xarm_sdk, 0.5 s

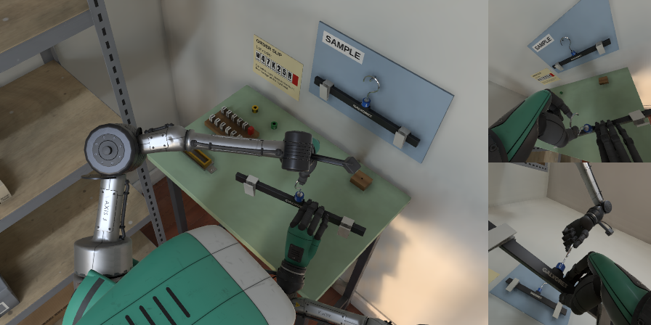R 502 -18 170, 100 4 3, -3 6 100, 18, tips 14 21 124, 20 55 127, 4 54 126, -13 54 122, -28 49 109. L 507 12 279, -2 1 -100, -97 -22 1, 8, tips 15 -30 124, 15 -63 125, 6 -43 74, -10 -40 66, -22 -39 59. Base. Camera -115 -176 1144, 54 29 -79, 48 -88 0
right.set_servo_cartesian([502.5, -18.1, 169.8, 88.4, 3.6, 92.0])
right.set_gripper_position(162)
right.move_thumb(14.3, 21.4, 124.3)
right.move_index(20.2, 54.8, 126.5)
right.move_middle(3.9, 54.5, 125.7)
right.move_ring(-12.6, 53.5, 122.1)
right.move_little(-27.9, 48.7, 109.2)
left.set_servo_cartesian([507.5, 12.1, 279.2, 179.3, 0.7, -77.0])
left.set_gripper_position(72)
left.move_thumb(15.5, -29.9, 124.2)
left.move_index(15.2, -62.8, 125.2)
left.move_middle(6.1, -43.3, 74.3)
left.move_ring(-10.4, -40.4, 66.0)
left.move_little(-21.7, -38.7, 59.4)
base.move(0.0, 0.0, 0.0)

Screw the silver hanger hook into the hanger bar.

right.set_servo_cartesian([503.0, -18.5, 169.8, 88.4, 3.6, 91.9])
right.set_gripper_position(31)
right.move_thumb(14.7, 50.3, 115.3)
right.move_index(19.6, 37.4, 119.4)
right.move_middle(4.3, 48.7, 123.0)
right.move_ring(-12.2, 50.6, 120.8)
right.move_little(-27.3, 48.0, 108.9)
left.set_servo_cartesian([507.9, 11.1, 279.2, 179.1, -0.1, -145.1])
left.set_gripper_position(0)
left.move_thumb(15.5, -37.6, 122.5)
left.move_index(16.6, -55.8, 123.6)
left.move_middle(6.2, -43.4, 68.7)
left.move_ring(-10.3, -40.4, 60.6)
left.move_little(-20.1, -39.2, 55.1)
base.move(0.1, -0.2, 0.0)
